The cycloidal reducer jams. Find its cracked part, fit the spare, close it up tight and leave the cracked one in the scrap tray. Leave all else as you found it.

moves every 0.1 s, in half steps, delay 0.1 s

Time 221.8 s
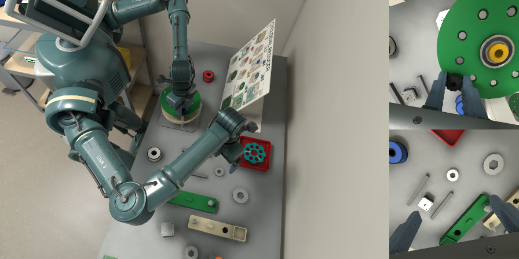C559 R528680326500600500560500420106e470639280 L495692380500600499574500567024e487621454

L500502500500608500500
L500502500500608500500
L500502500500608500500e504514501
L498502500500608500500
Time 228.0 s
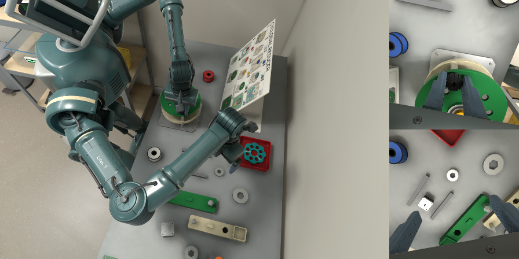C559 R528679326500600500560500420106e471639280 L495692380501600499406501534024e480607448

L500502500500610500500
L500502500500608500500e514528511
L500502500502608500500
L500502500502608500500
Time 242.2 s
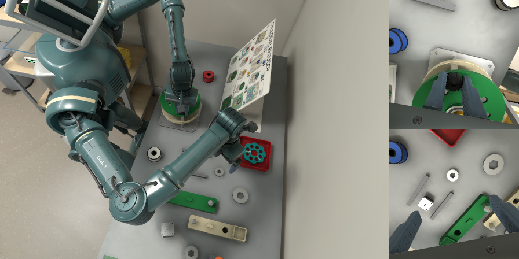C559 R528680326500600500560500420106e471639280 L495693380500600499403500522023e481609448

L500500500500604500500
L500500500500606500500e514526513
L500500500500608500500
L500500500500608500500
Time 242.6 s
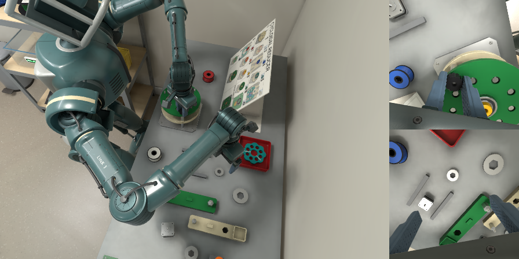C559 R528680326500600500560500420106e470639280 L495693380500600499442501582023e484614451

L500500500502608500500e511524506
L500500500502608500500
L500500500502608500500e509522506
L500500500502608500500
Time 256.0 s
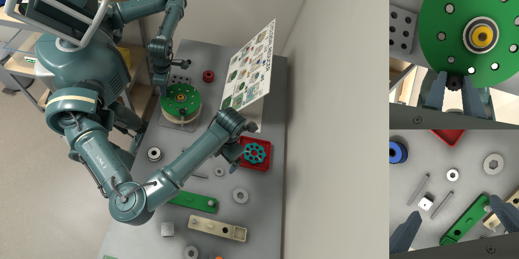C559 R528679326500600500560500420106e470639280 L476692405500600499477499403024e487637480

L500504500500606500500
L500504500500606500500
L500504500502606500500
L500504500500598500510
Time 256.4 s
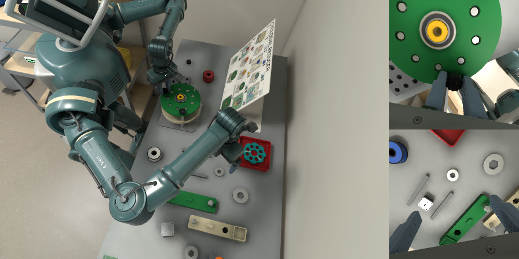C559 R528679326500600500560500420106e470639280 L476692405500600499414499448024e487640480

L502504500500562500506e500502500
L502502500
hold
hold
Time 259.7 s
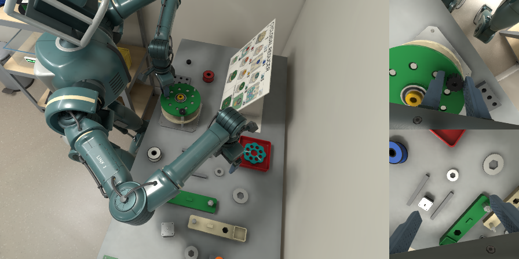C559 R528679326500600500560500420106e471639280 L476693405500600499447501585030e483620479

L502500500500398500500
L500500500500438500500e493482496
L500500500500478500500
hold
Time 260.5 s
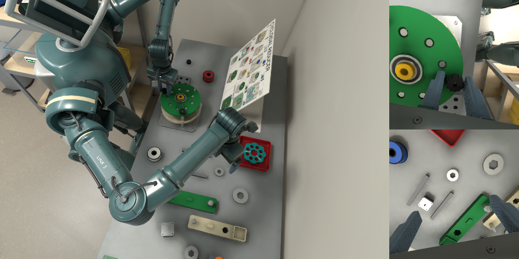C559 R528679326500600500560500420106e471639280 L476693405500600499409501540030e481615477

hold
hold
hold
hold
hold
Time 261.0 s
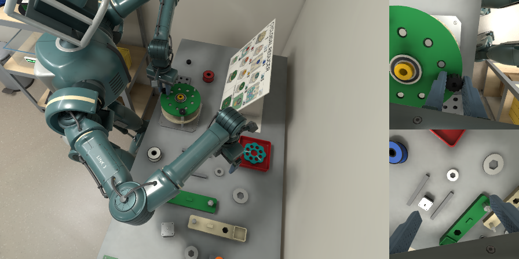C559 R528679326500600500560500420106e471639280 L476693405500600499409500541023e481616477

L502500500500508500500
L502500500500546500494
L502500500500586500500
L502500500500604500500
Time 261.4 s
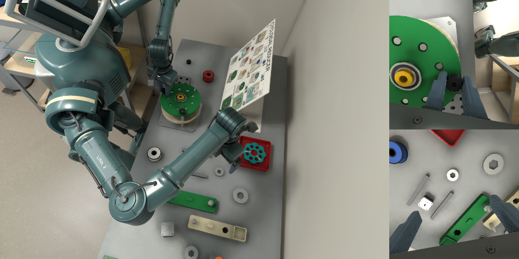C559 R528679326500600500560500420106e471639280 L476693405500600499421500561023e482617478

L502500500500608500500e507520504
L502500500500608500500
L502500500500610500500
L502500500500608500500
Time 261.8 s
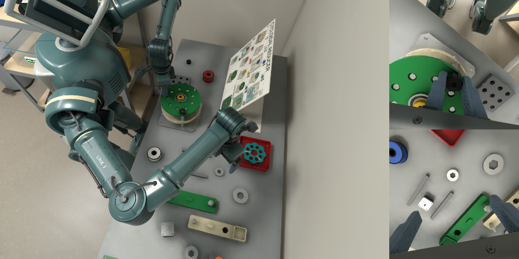C559 R528679326500600500560500420106e470638280 L476693405500600499491501600023e484622479

L502500498500608500500e504516501
L502500498500608498500
L502500498500608498500
L502500498500608500500
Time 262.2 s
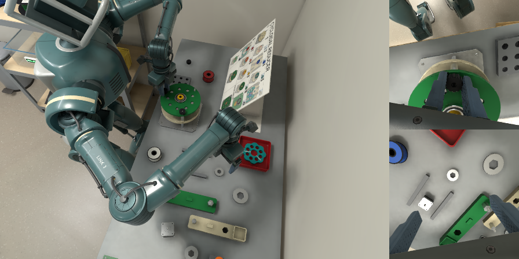C559 R528679326500600500560500420106e470639280 L476693405500600499568501574023e485626480

L502500498500608500500e504516501
L502500498500608498500
L502500498500608498500
L500500498500608498500e503510496
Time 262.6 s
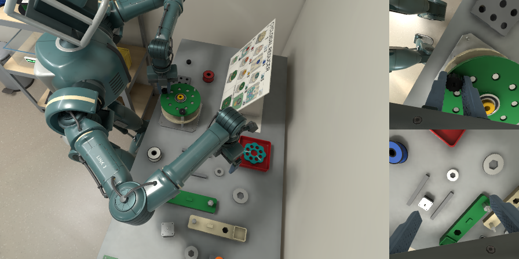C559 R528679326500600500560500420106e470639280 L476693405500600499600500500023e486631480

L500500498500608498500
L500500498500610498500
L500500498500608500500
L500500498500608500500e502510498
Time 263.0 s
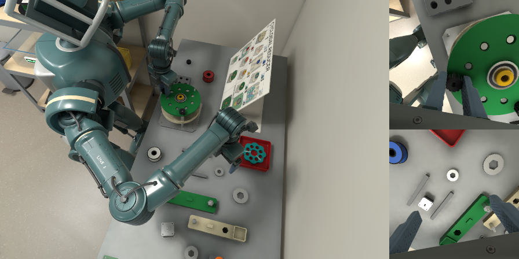C559 R528679326500600500560500420106e471639280 L476693405500600499567499426023e486634480

L500500498500608498500
L500500500500608500500
L500500500500610500500
L500500500500608500500e501510496
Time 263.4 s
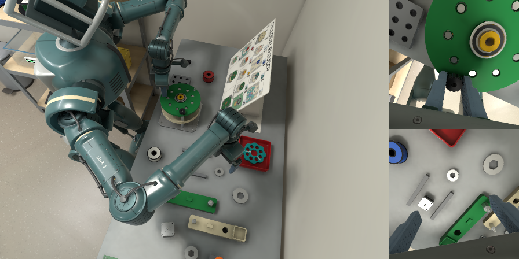C559 R528679326500600500560500420106e471639280 L476693405500600499492499400023e487637480

L500500500500608500500
L500500500500608500500
L500500500500608500500e501508496
L500500500500608500500
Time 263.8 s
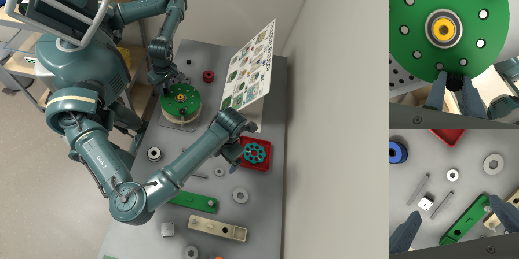C559 R528679326500600500560500420106e470639280 L476693405500600499421499439023e487640480

L500500500500602500510
L500500500500562500507
L500500500500522500500
hold
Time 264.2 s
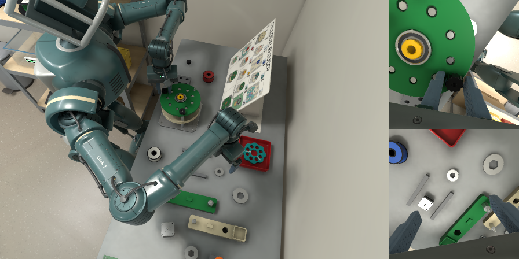C559 R528679326500600500560500420106e471639280 L476693405500600499400500493030e487642480

hold
hold
L500500500500452500500
L500500500500406500500e498484498
L500500500500394500500
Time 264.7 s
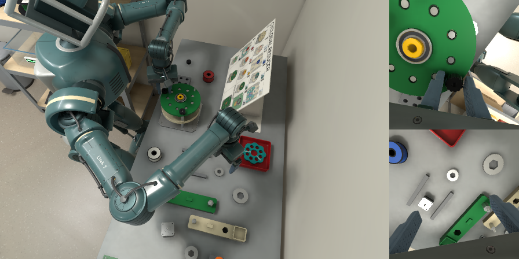C559 R528679326500600500560500420106e471639280 L476693405500600499402500479030e487642480

L500500500500392500500
L500502500500392500500
L500500500500392500500
L500500500500392500500e498482502
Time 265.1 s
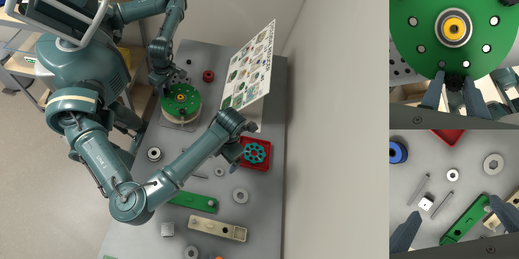C559 R528679326500600500560500420106e471639280 L476693405500600499449499414030e487639480

L500500500500392500500
L500500500500392500500
L500500500500392500500
L500500500500392500500
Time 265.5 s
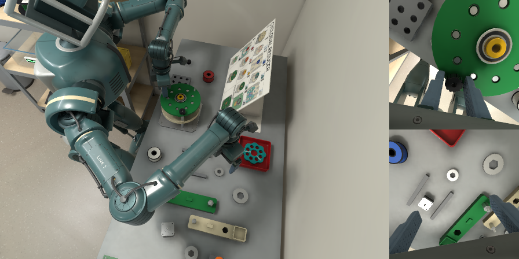C559 R528679326500600500560500420106e470639280 L476693405500600499529499404030e487636480

L500498500500392500500e496480497
L500500500500392500500
L500500500500392500500
L500500500500392500500
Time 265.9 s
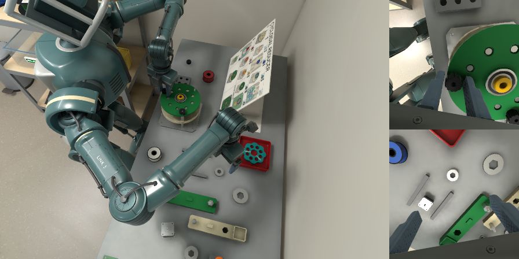C559 R528679326500600500560500420106e471639280 L476693405500600499590499456030e486633480

L500500500500392500500e496480499
L500500500500392500500
L500500500500392500500
L500500500498392500500
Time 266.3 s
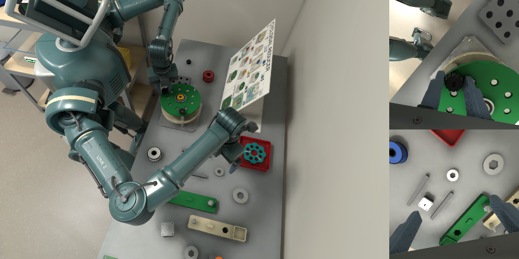C559 R528679326500600500560500420106e471639280 L476693405500600499593500537030e486629480

L500500500498392500500e494480499
L500500500500392500500
L500498500500392500500
L500500500500392500500
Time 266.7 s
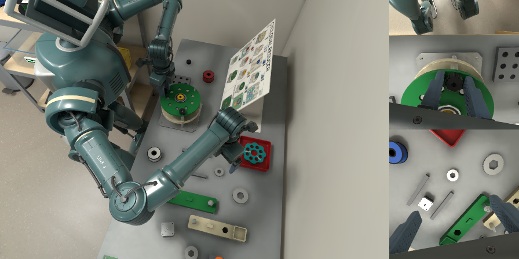C559 R528679326500600500560500420106e471639280 L476693405500600499536501593030e485625479

L500500500500392500500e493476496
L500500500498392500500
L500500500498392500500
L500498500500392500500
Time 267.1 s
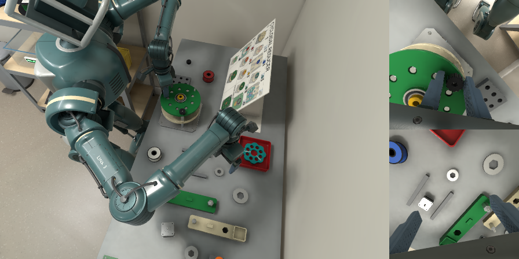C559 R528680326500600500560500420106e471639280 L476693405500600499455501589030e483621479

L500500500500400500500e491474492
L500500500500438500500
L500500500500478500500
hold
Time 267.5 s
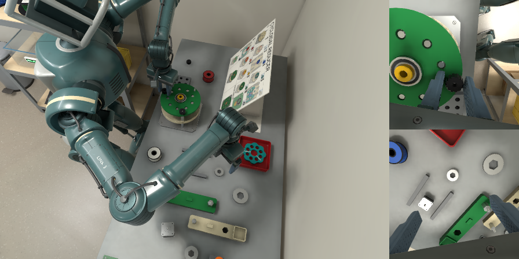C559 R528679326500600500560500420106e471639280 L476693405500600499409501542030e482616477

hold
L500500500500502500489
hold
hold
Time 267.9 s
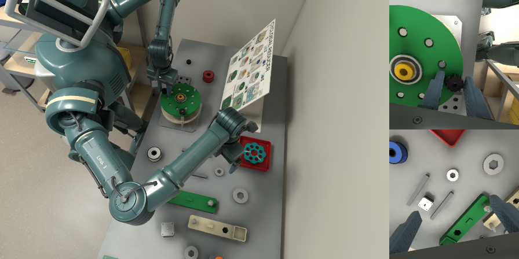C559 R528679326500600500560500420106e471639280 L476693405500600499409501540029e482616477

hold
L500500498500508500500
L500500500500546500494
L500500500500586500500
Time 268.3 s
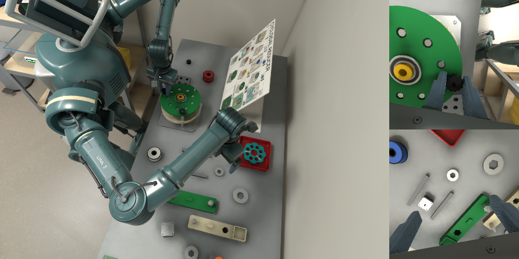C559 R528679326500600500560500420106e471639280 L476693405500600500410500543024e482617477

L500500500500604500500
L500500500500608500500e507520506
L502500498500608500500
L502500498500608500500
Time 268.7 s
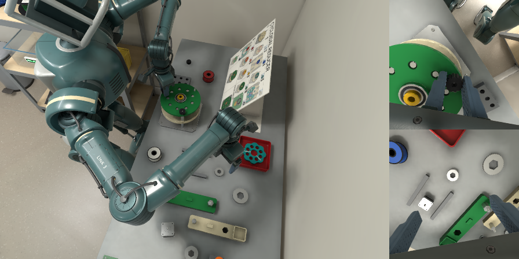C559 R528679326500600500560500420106e471639280 L476693405500600499462501592023e483621479

L502500500500608500500e504516503
L502500500502608500500
L500500500502608500500
L502500498500608500500
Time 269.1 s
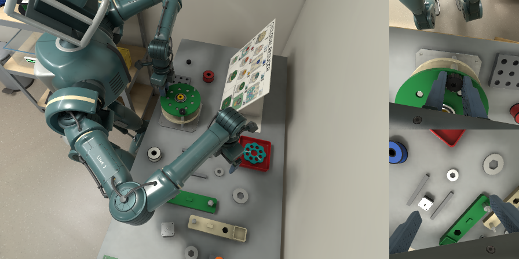C559 R528679326500600500560500420106e470639280 L476693405500600499542501591023e485626480

L502500498500608500500
L502500498500608500500e504514503
L502500500500608500500
L500500500500608500500
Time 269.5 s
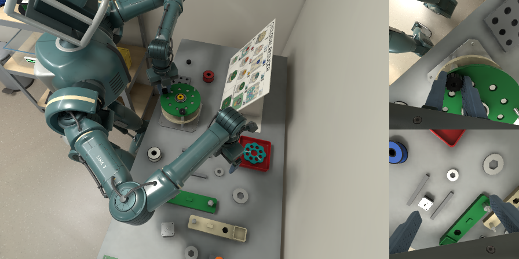C559 R528679326500600500560500420106e470639280 L476693405500600499595500530023e486630480

L500500500500608500500e502512498
L500500498500608500500
L500500498500608500500
L500500500500608500500
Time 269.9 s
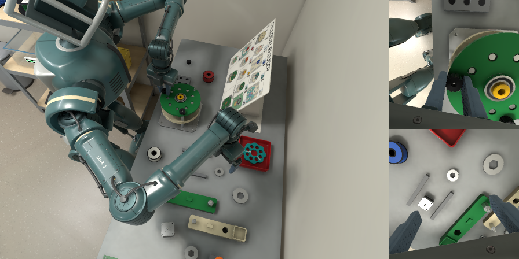C559 R528679326500600500560500420106e471639280 L476693405500600499587499450023e486633480

L500500500500608500500e501508496
L500500500500608498500
L500500500500608498500
L500500500502608500500
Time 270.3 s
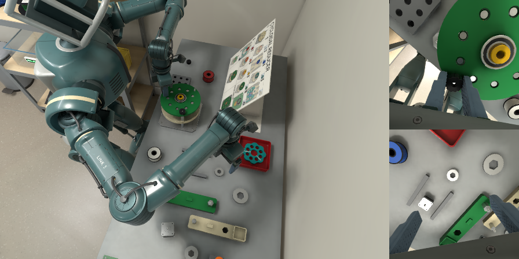C559 R528680326500600500560500420106e471639280 L476693405500600499522499403023e487636480

L500500500502608500500
L500500500500608500500e500506498
L500500500500608500500
L500500500500608500500
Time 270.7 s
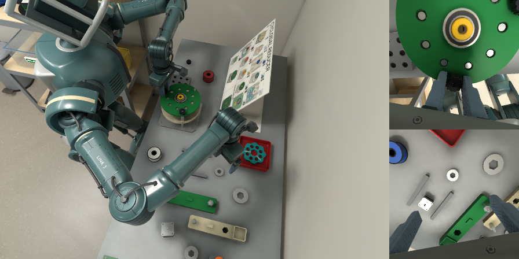C559 R528679326500600500560500420106e471639280 L476693405500600499443499418023e487639480

L500500500500608500500
L500500500500600500510
L500500500500562500506
L500500500500522500500
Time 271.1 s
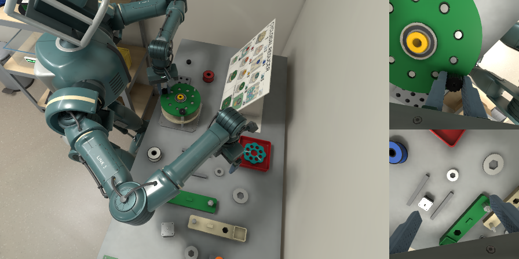C559 R528679326500600500560500420106e471639280 L476693405500600499401500484024e487642480

Le498490498
hold
hold
hold
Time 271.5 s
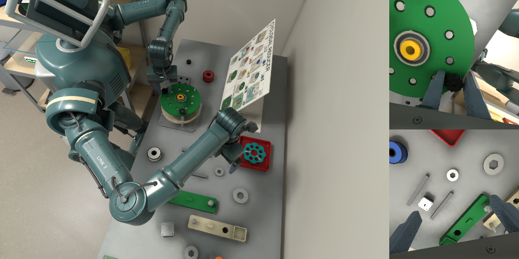C559 R528680326500600500560500420106e471639280 L476693405500600499400500494029e487641480

hold
L502500500500454500500
L502500500500408500500
L500500500500392500500
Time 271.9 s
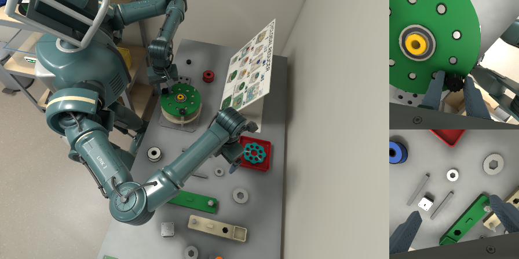C559 R528679326500600500560500420106e471639280 L476693405500600499405500470029e487641480

L500500500500392500500
L500500500500392500500
L500500500500392500500e498482498
L500500500500392500500
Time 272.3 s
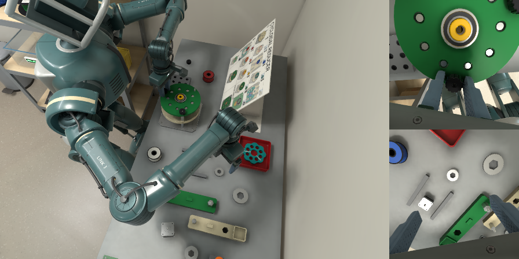C559 R528679326500600500560500420106e471639280 L476693405500600499458499409029e487640480

L498500500500392500500
L500500500500392500500
L500500500500392500500
L500500500500392500500e498484502
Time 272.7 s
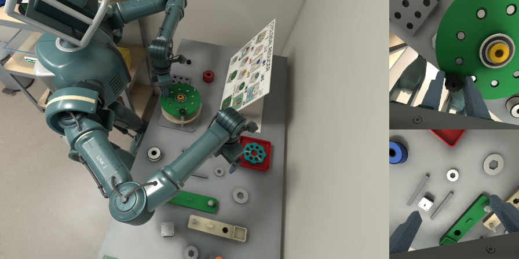C559 R528680326500600500560500420106e471639280 L476693405500600499538499408029e487637480

L500500500500392500500
L500500500500392500500
L500500500500392500500e496482497
L500500500500392500500
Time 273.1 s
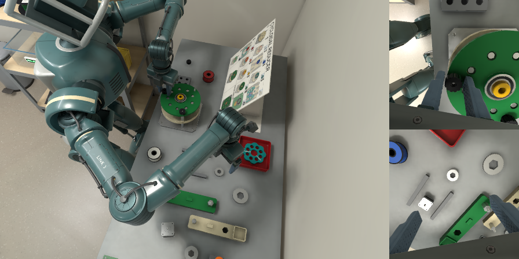C559 R528679326500600500560500420106e470639280 L476693405500600499594500466029e486634480

L500500500500392500500
L500498500500392500500
L500500500500392500500
L500500500500392500500e495476497
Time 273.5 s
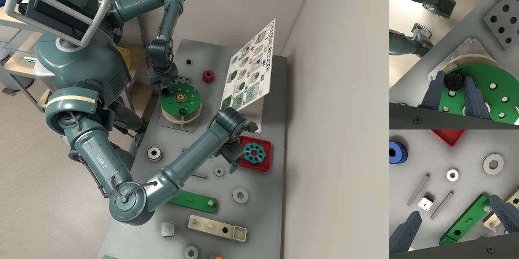C559 R528679326500600500560500420106e470639280 L476693405500600499589500546029e486630480

L500500500498392500500
L500500500498392498500
L500500500500392500500
L500500500500392502500
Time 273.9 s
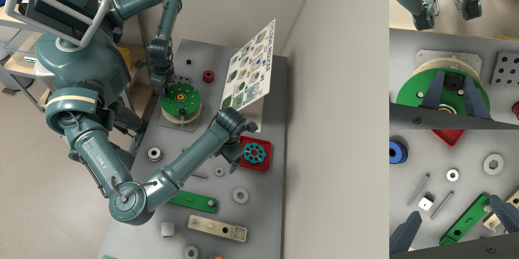C559 R528679326500600500560500420106e471639280 L476693405501600499526501597029e485626480

L500500500500392500500e493474494
L500500500500392500500
L500498500498392500500
L500500500498392500500
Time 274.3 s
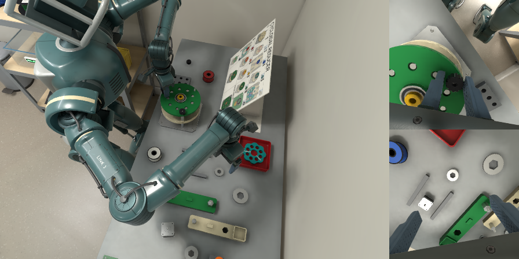C559 R528679326500600500560500420106e471639280 L476693405500600499446501584029e483621478

L500500500500400500500
L500500500500438500500
hold
hold
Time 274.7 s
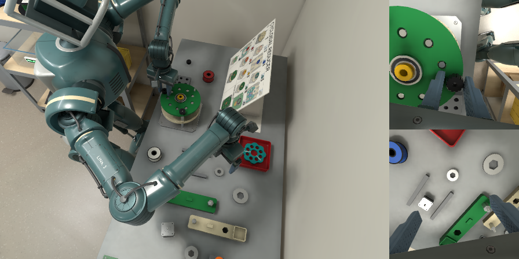C559 R528679326500600500560500420106e471639280 L476693405500600499408501540029e482618478

hold
L500500500500500500489
hold
hold
hold
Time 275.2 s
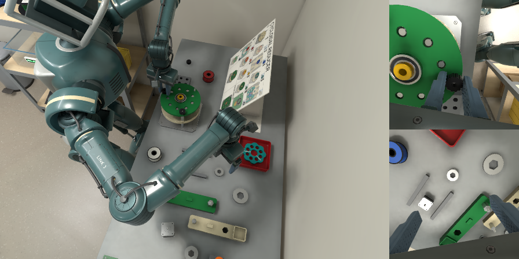C559 R528679326500600500560500420106e470639280 L476693405500600499408501540024e482618478

L500500498500526500500e500498498
L500500498500570500494
L502500498500598500500
L502500498500606500500
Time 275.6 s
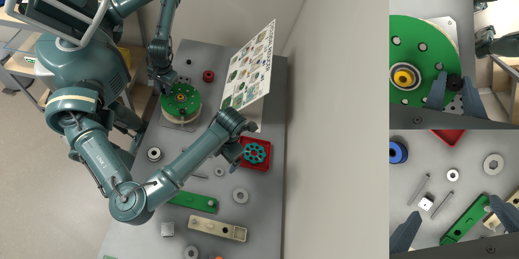C559 R528679326500600500560500420106e471638280 L476693405500600499421501561024e483619478

L502500498500608500500
L502500498500610500500e504516501
L502500498502610500500
L502500500500610498500
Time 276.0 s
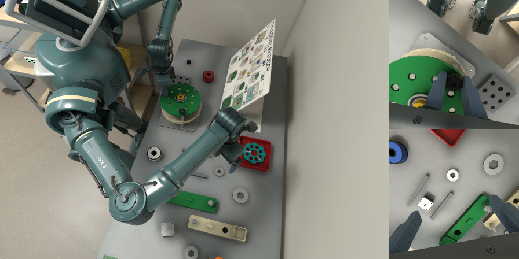C559 R528680326500600500560500420106e470639280 L476693405500600499491501600024e484624479

L502500500500610498500
L502500500500608500500
L502500498502608500500e504512499
L502500500502608500500
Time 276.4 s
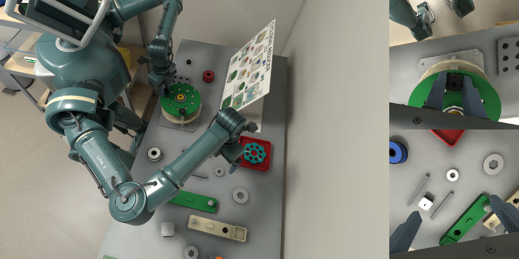C559 R528679326500600500560500420106e470639280 L476693405500600499568501574024e485629480

L502500500500608500500
L502500500500608500500
L502500500500608500500e502510500
L502500500500608500500
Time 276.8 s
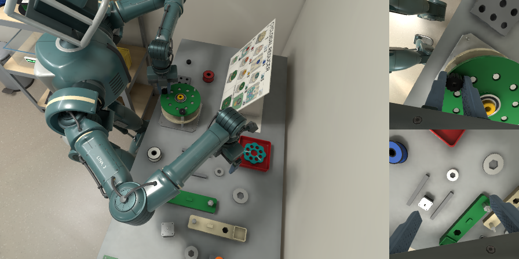C559 R528679326500600500560500420106e471639280 L476693405500600499600500500024e486632480

L502500500500608500500
L502500500500608500500
L502500500500608500500e502512500
L502500500500608500500
